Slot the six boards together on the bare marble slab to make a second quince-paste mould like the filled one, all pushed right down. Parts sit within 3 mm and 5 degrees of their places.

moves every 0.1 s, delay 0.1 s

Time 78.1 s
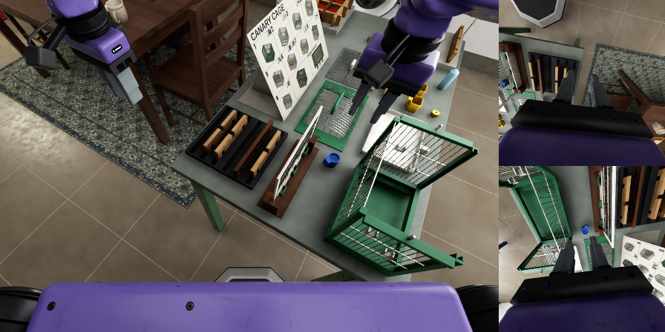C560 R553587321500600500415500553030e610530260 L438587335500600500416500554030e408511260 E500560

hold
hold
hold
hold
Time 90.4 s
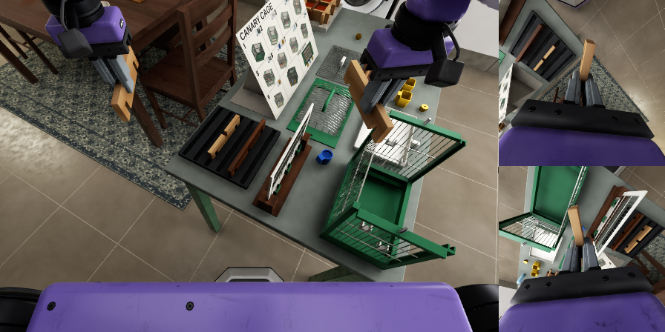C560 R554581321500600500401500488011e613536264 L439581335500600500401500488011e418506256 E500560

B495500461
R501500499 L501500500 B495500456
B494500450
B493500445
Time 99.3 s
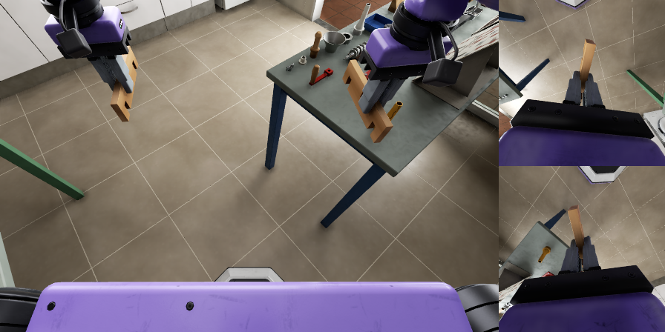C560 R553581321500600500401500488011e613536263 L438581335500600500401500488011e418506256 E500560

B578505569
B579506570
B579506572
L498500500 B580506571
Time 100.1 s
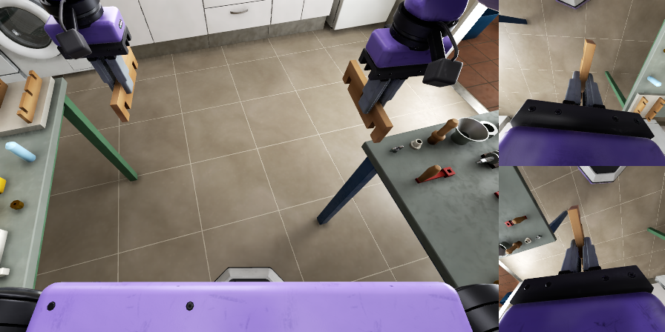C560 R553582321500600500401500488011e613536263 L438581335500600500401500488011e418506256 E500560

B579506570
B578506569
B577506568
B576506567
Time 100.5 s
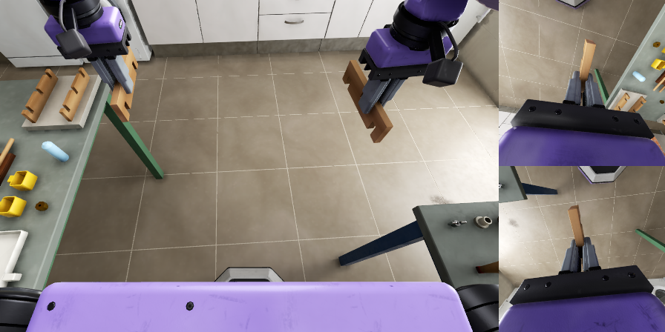C560 R553582321500600500401500488011e613536263 L438581335500600500401500488011e418506256 E500560

B575505565
B573505563
B572505562
B570505561
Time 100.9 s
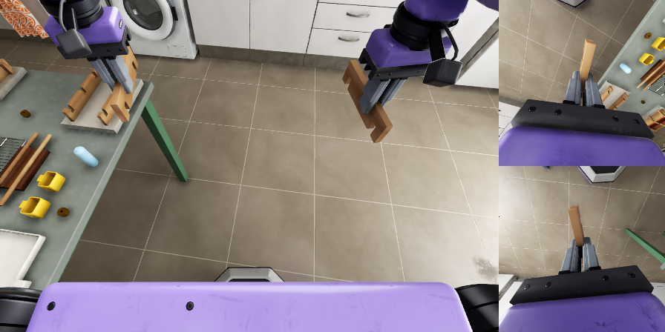C560 R553582321500600500401500488011e613536263 L438581335500600500401500488011e418506256 E500560

B568504557
B565504555
B563503553
B560503551
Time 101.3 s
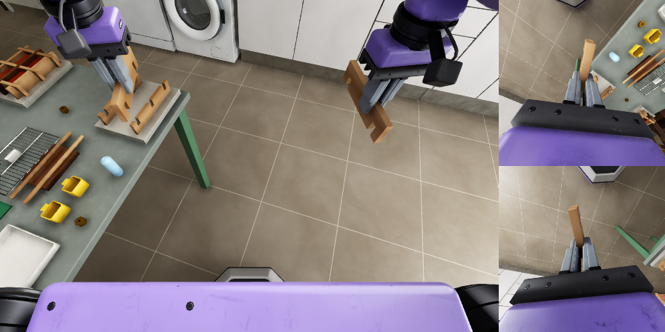C560 R553582321500600500401500488011e613536263 L438581335500600500401500488011e418506256 E500560

B558503549
B555503547
B552502543
B548502540
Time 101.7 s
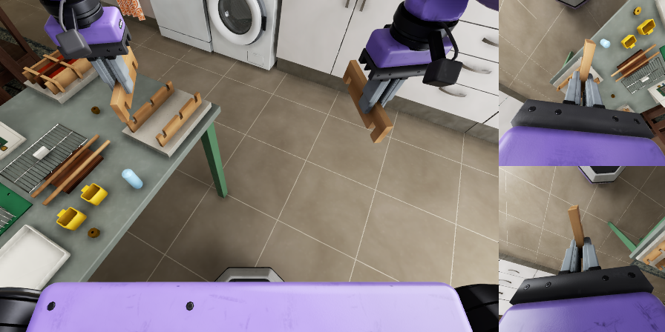C560 R553582321500600500401500488011e612536267 L438581335500600500401500488011e418506257 E500560

B545502538
R500499498 B542501535
R500499498 L500499499 B539501531
B535501529
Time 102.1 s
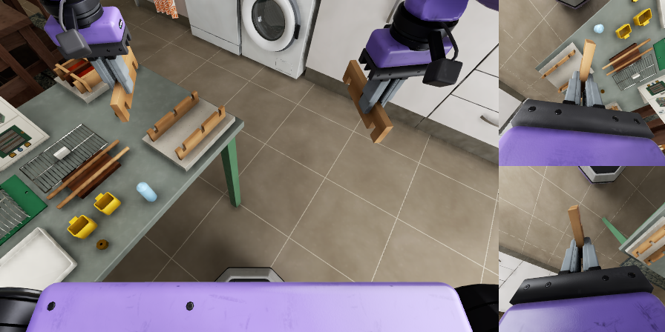C560 R553581321500600500401500488011e613536263 L438581335500600500401500488011e418506256 E500560

B532501526
B528500521
B524500518
L501499499 B520500517
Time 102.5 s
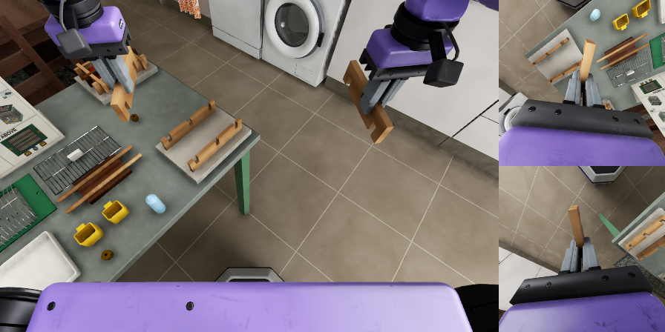C560 R553581321500600500401500488011e614536262 L439581335500600500401500488011e419506256 E500560

R501499498 L501499499 B516500515
B512500511
B508500508
B504500506
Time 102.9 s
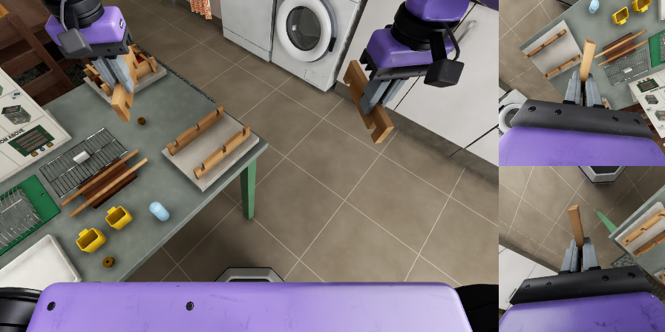C560 R553581320500600500401500488011e614536262 L439581335500600499401500488011e419506256 E500560

hold
hold
hold
L500500500
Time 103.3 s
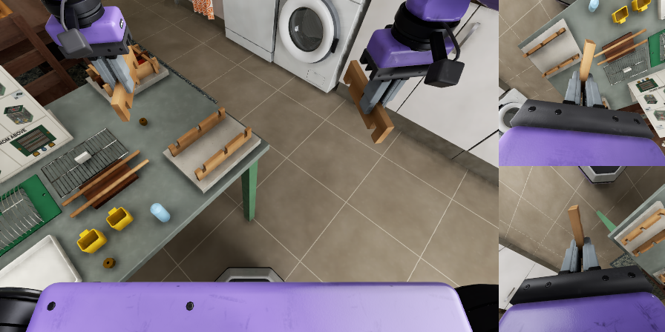C560 R553581321500600500401500488011e613536263 L439581335500600500401500488011e419506256 E500560

hold
hold
hold
L501500500
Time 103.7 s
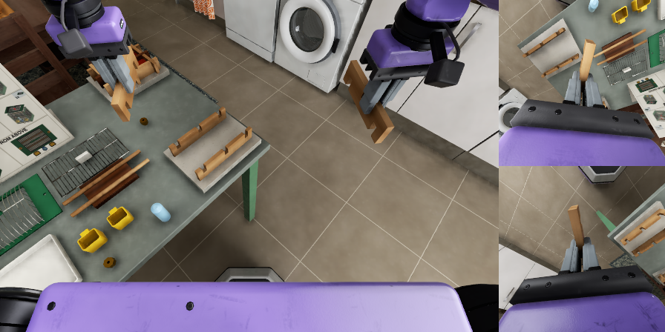C560 R553581321500600500401500488011e614536263 L439581335500600500401500488011e419506256 E500560

L505504503500498500500
L511509507500495500500
L522519513500491500500
L532526519500488500500
L540532523501485500500
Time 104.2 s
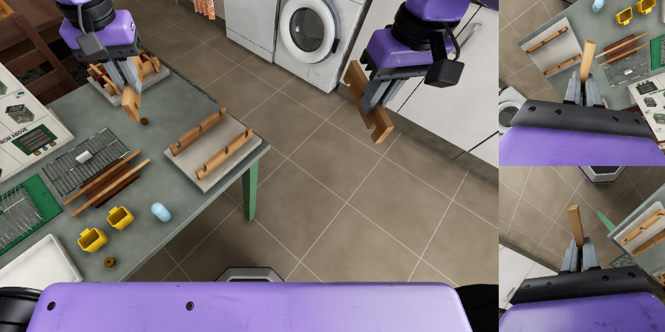C560 R553581321500600500401500488011e614536263 L444586338500600499402499481011e425507263 E500560

L543535526501484500500
L544537526501483499500
L544537527501483499500
L545537526501482499500
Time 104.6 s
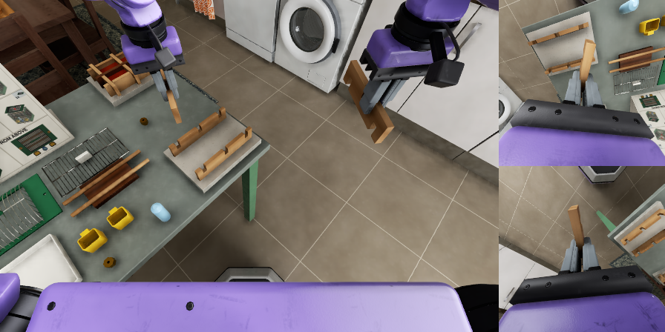C560 R553581321500600500401500488011e613536263 L457597346499600499407499464011e435511272 E500560

L545537527501482500500
L545537526501482500500
L543536526501483500500
L538534522502483499500e520534526
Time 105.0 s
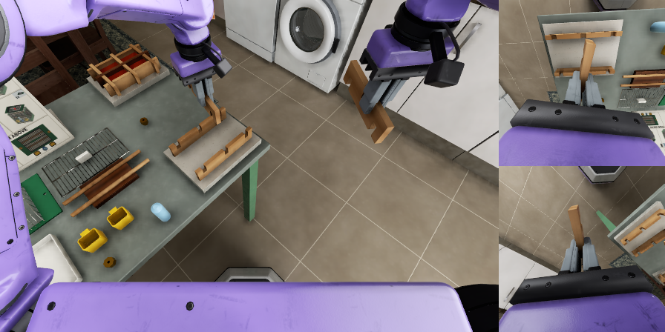C560 R553581321500600500401500488011e613536263 L474611355499600499417499444011e449521284 E500560

L531531519502484499500e509532524
L522530514502489499500e502528521
L516530510e504526518
L510531506
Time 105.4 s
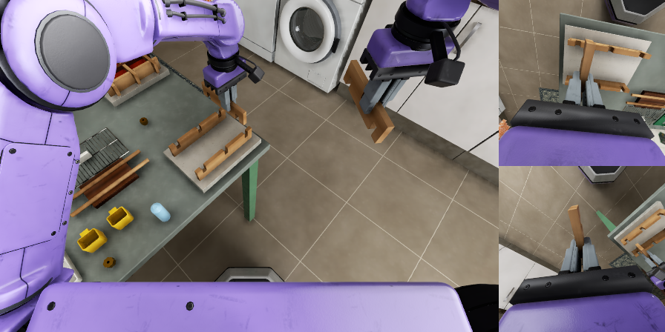C560 R553581321500600500401500488011e613536263 L487624363500600500430500429011e455535294 E500560

L506529504
L502522502
L500513501500500500500e498509506
L499507500e495506505
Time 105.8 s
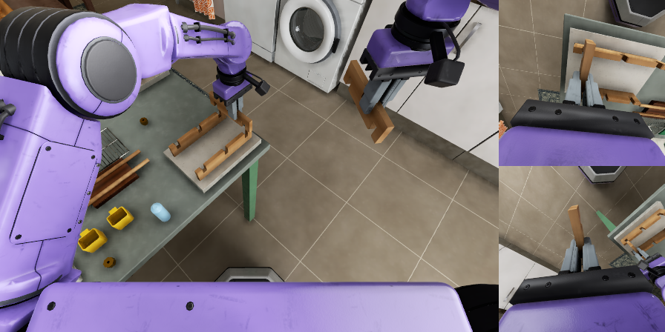C560 R553581321500600500401500488011e613536263 L489633364500600500430500429011e456540296 E500560

L499504500e494504504
L500503500e497502502
Le499501501
hold
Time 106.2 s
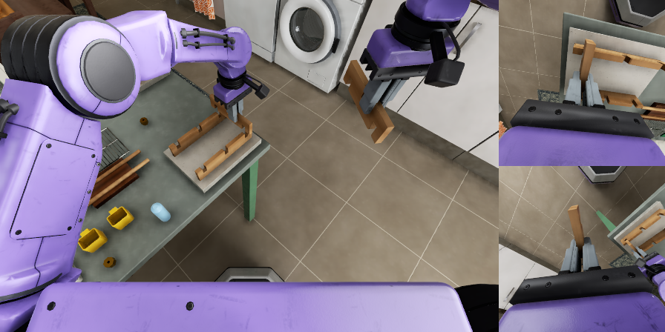C560 R553581321500600500401500488011e614536263 L489636364500600500430500429011e455542298 E500560

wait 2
L500503499
L500507499500499501500
L500511499
L500511500
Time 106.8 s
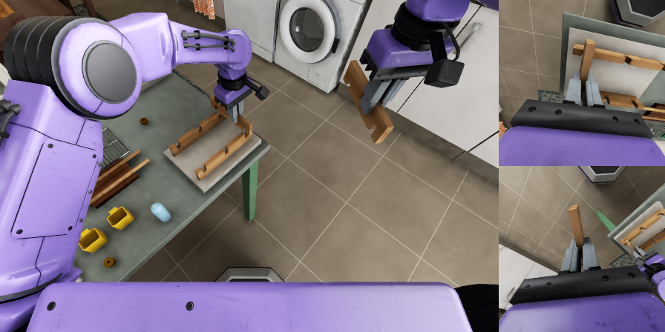C560 R553581321500600500401500488011e614536263 L489637364500600500430500429011e455543298 E500560

L500512500
L500512500
L500510500
L500508500
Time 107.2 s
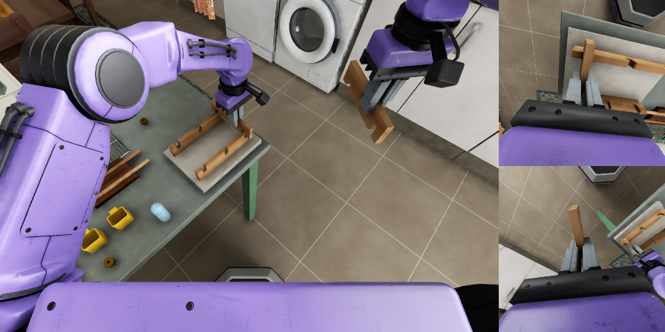C560 R553581321500600500401500488011e613536263 L489641364499600500430499428011e456545299 E500560

L500507499
L500507499
L500508500
L500510500
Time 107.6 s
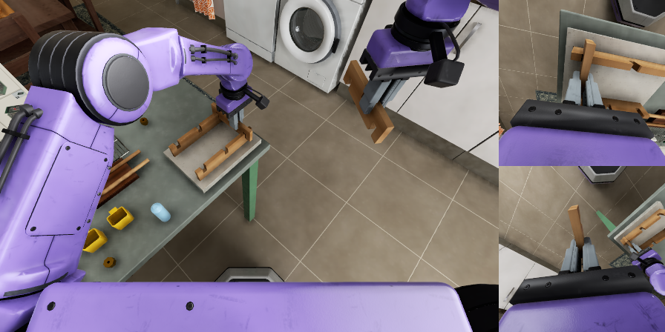C560 R553581321500600500401500488011e613536263 L489644364499600500430500428011e456547299 E500560

L500511500
L500512500
L500510500
L500508500
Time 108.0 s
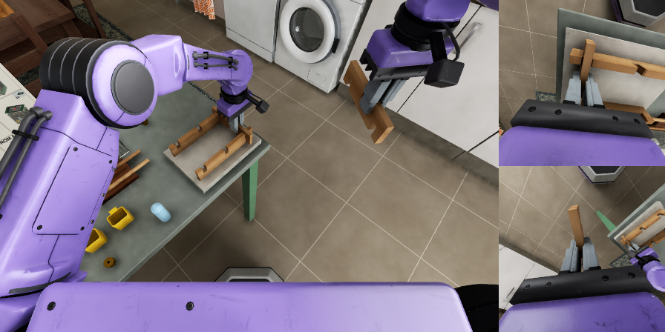C560 R553581321500600500401500488011e613536263 L489648364499600500430499428011e457549300 E500560

L500503499
L500501500
hold
hold
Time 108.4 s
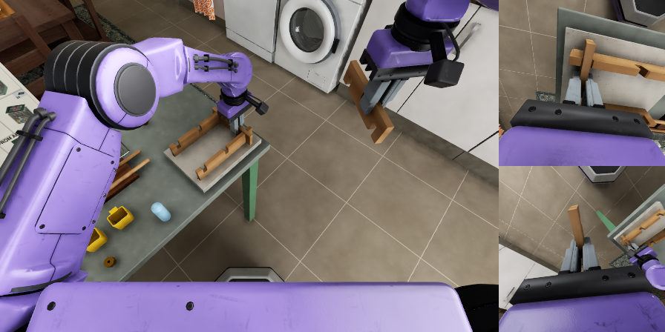C560 R553581321500600500401500488011e614536263 L489649364500600500430500428011e457550301 E500560

hold
hold
L500501500500500500519
hold
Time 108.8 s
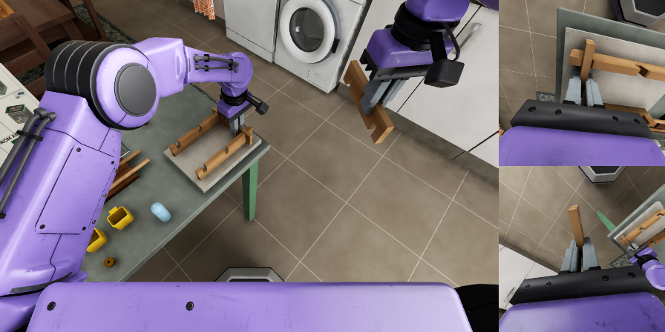C560 R553581321500600500401500488011e614536263 L489649364499600500430500428011e457550301 E500560

hold
hold
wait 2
L500492499
L500483499
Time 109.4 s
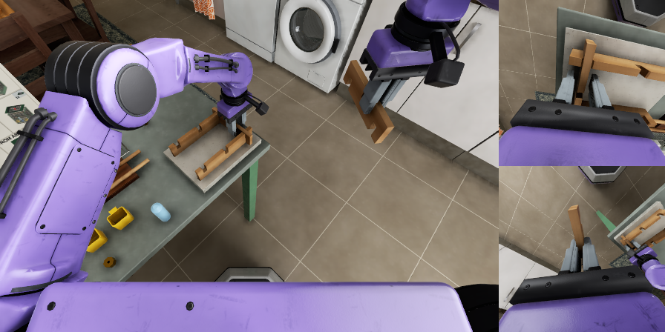C560 R553581321500600500401500488011e614536263 L489649364499600500430500428030e457550301 E500560

L499468500
L497457499
L493451496500502500500
L488453492500504500500
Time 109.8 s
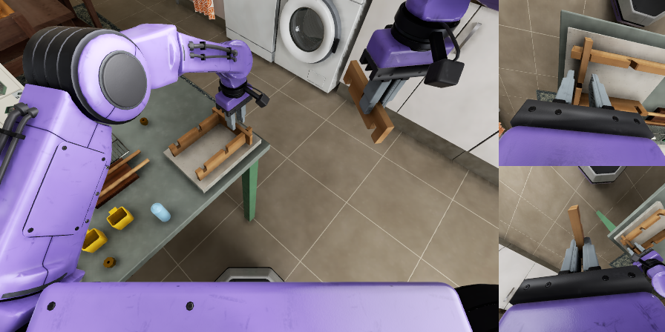C560 R553581321500600500401500488011e613536263 L489640364499600500430500428030e456544298 E500560

L485463490500510500500e481472488
L483473490500516500500
L480478488499521500500
L475478486499522500500
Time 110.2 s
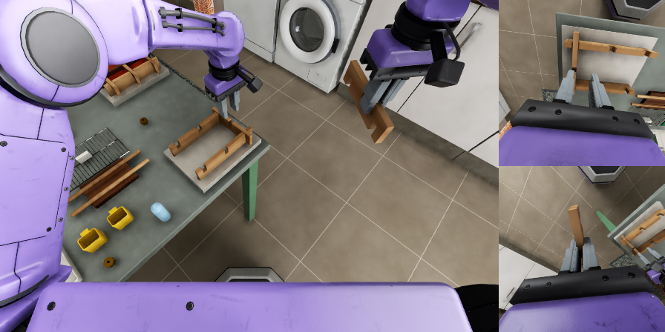C560 R553581321500600500401500488011e613536263 L484625361499600501423500436030e450533294 E500560

L473476484499522500500
L472476483499522500500
L472476482499523500500
L471476483499523500500
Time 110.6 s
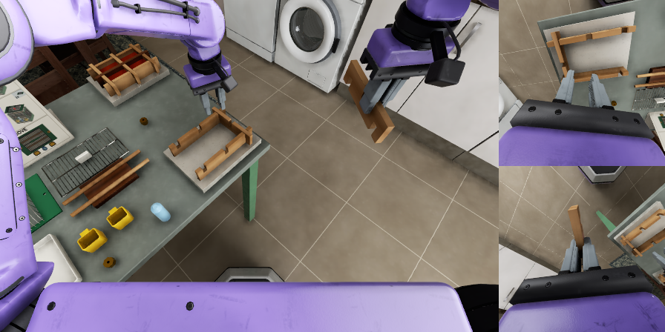C560 R553581321500600500401500488011e613536263 L475617356500600501408500460030e440524289 E500560

L471476483500522500500
L471476483500522501500
L471476483500522501500
L471475483499522500500
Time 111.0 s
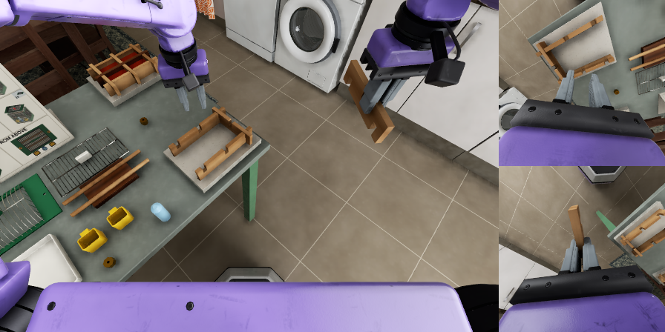C560 R553581321500600500401500488011e613536263 L464608350500600501401500488030e428518282 E500560

L471475483499522500500e465495480
L472476483499522500500e465497480
L471476483499522501500e467498479
L471476483499522501500
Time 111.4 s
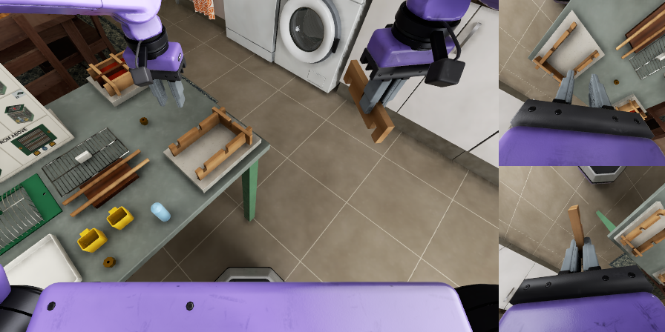C560 R553581321500600500401500488011e613536263 L454599344501600501401500516030e415515274 E500560

L471476483499522501500
L472477484499522500500
L476481486499518500500
R499500500 L482485489499514500500
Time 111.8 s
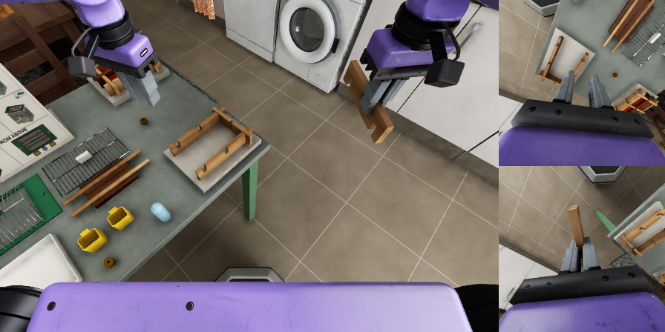C560 R553581321500600500401500488011e613536263 L444590338500600501409500542030e404516266 E500560

R494503502500498500500 L489492494499508501500
R487507505500497500500
R474514509500494500500
R463519513500491500500
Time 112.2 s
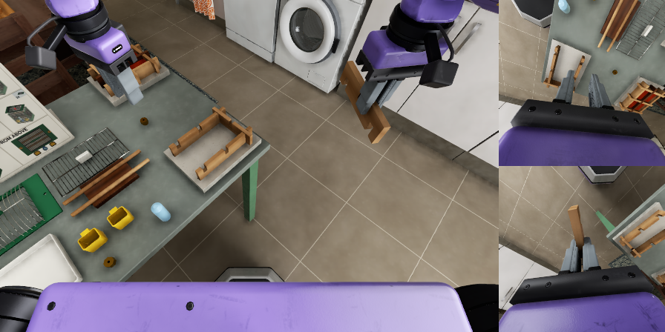C560 R551582321500600500401500487011e612536264 L439586335500600500416500554030e399516263 E500560

R453524516501488500500e472499534
R448526517501487501500e468502537 L499500500
R446528517501487501500e464505538
R447528518501487501500e461507537
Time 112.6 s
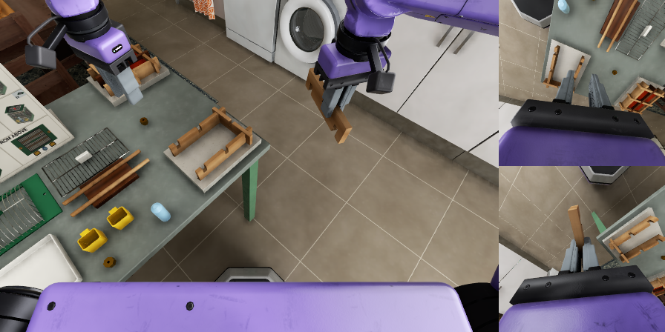C560 R536590327501600499403501474011e603534276 L439586335500600500416500554030e400516262 E500560

R447528518501487501500e459510535
R446527518501487501500e457513533
R446528517501487501500e455515530
R446528518501487501500e453519528
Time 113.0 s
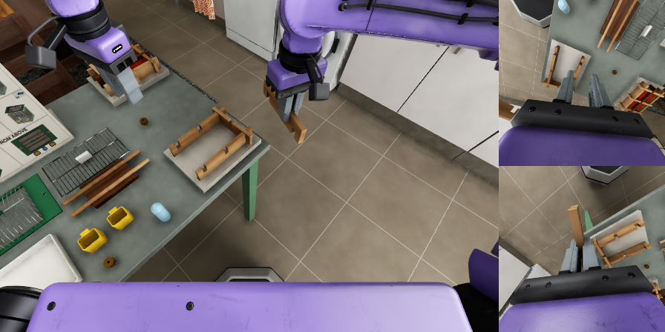C560 R517601334501600499409500458011e587537289 L439586335500600500416500554030e400516262 E500560

R446528518501487501500e451520524
R446527518501487501500e449523521
R447527518501487501500e448525517
R448527517501487501500e449528513
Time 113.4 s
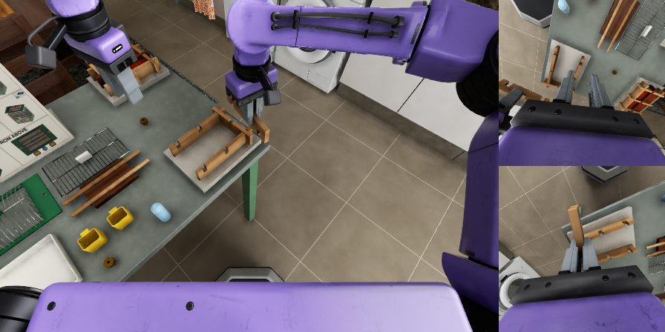C560 R498611340501600499417500444011e569544299 L439586335500600500416500554030e400516262 E500560

R453526515501487501500e452528509
R461526513501487500500e457528505
R471527510501491500500
R479529507
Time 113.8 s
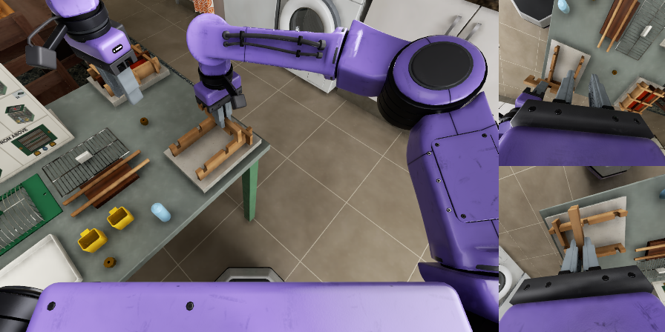C560 R481621346501600499427500431011e551555303 L439586335500600500416500554030e400516262 E500560

R487529505501499501500
R493527503
R497521502
R499514501
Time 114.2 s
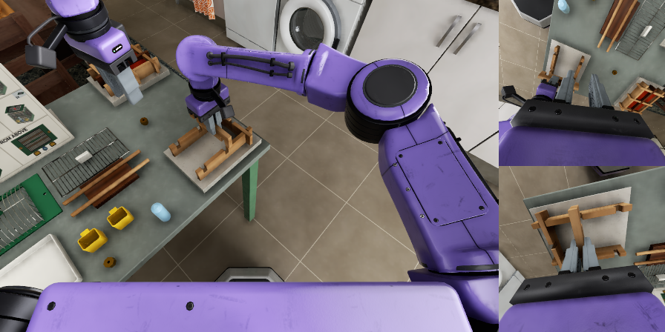C560 R475631349500600500430500429011e544562303 L439586335500600500416500554030e400516262 E500560

R500508500
R501504500
R500502500
hold
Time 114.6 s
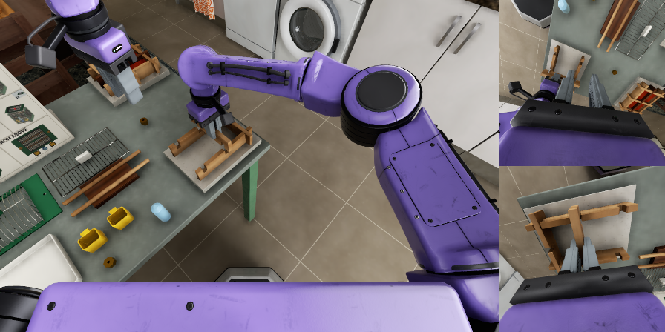C560 R474635349500600500430500429011e543564303 L439586335500600500416500554030e400516262 E500560

R500501500
hold
hold
hold
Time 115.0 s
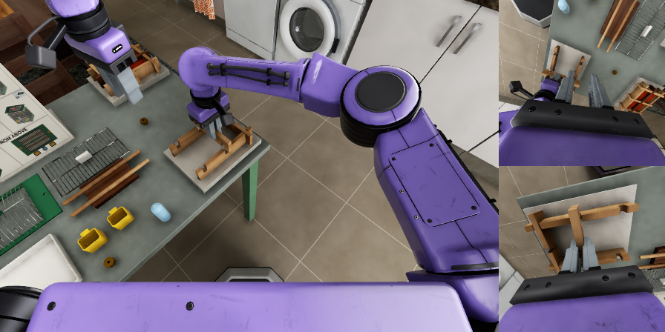C560 R474636349500600500430500429011e543564303 L439586335500600500416500554030e400516262 E500560

R501503500
R501506500
R501510499
R500511499e502509501
R500512499
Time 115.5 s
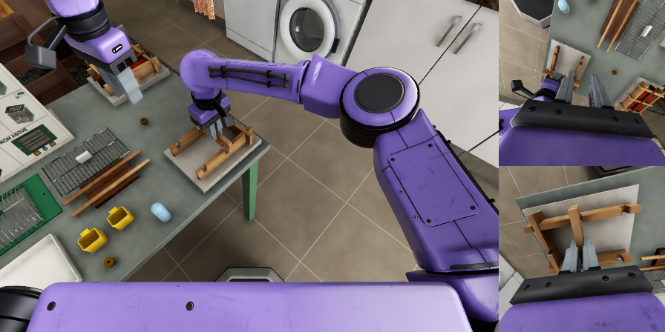C560 R475638349500600500430500429011e543565304 L439586335500600500416500554030e400516263 E500560

R500512500
R500510500
R500508500
R500506500
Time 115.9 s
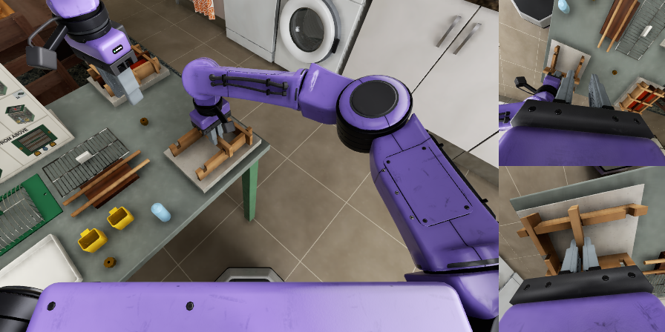C560 R474642349500600500430500429011e543568304 L439587335500600500416500554030e400516263 E500560

R500507500
R500509500
R500511500
R501512500
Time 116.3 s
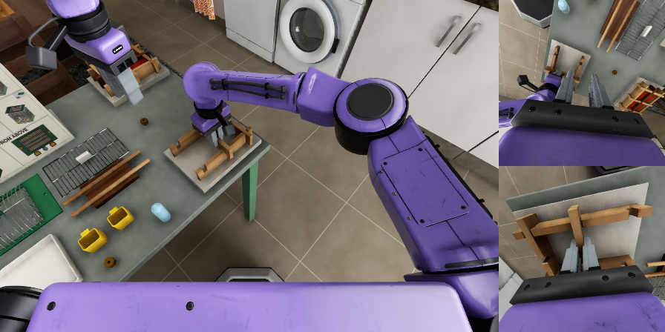C560 R474645349500600500430500429011e542569304 L439587335500600500416500554030e400516263 E500560

R501511500
R501509500
R500507500
R500503500
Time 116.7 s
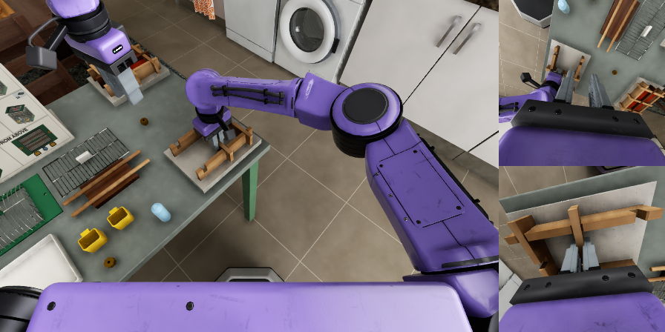C560 R475649349500600500430500428011e542571304 L439587335500600500416500554030e400516263 E500560

R500501499
R500500499
hold
hold
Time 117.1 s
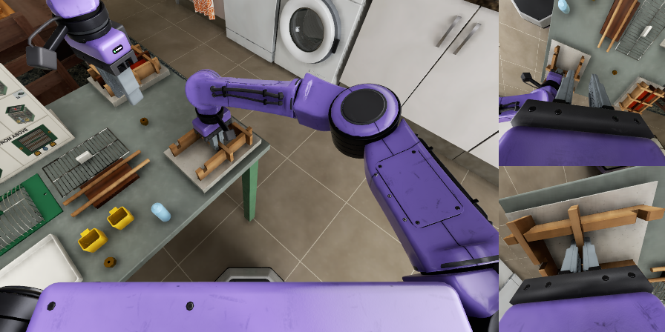C560 R475649349500600500430500429011e542571304 L439587335500600500416500554030e400516263 E500560

hold
R500500500500500500519
hold
hold
hold
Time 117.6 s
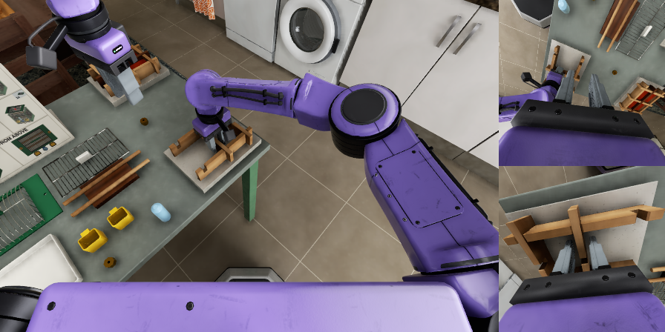C560 R474649349500600500430500428030e542571304 L439587335500600500416500554030e400516263 E500560

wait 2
R501493499
R501483499
R501467500e507483500
R502455499e508478500
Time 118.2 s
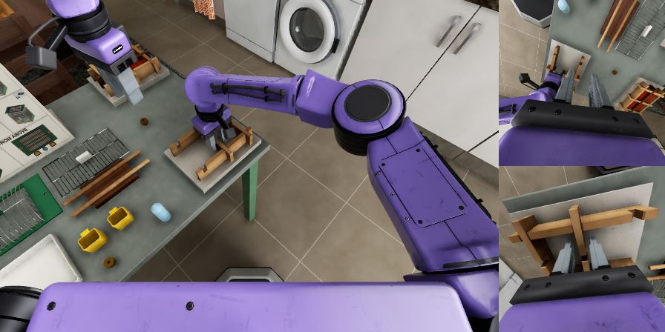C560 R475646349500600500430500429030e542570304 L439587335500600500416500554030e400516263 E500560

R509451497500501500500e517474500
R517455494500504500500
R525465492499511500500
R529473490499517500500
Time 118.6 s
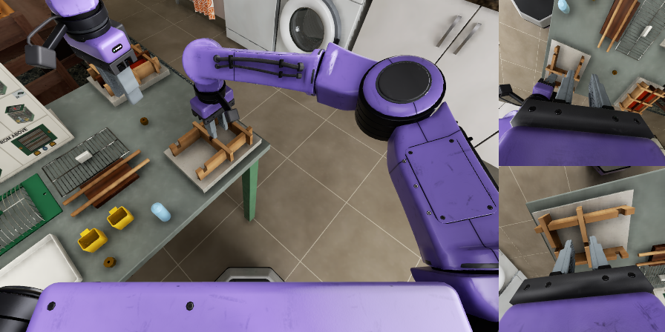C560 R478629347500600501428500431030e548560304 L439586335500600500416500554030e400516263 E500560

R535478488499521500500
R540477487499522500500e542473492
R545476485499523500500e545474489
R547475484499523500500e545474485
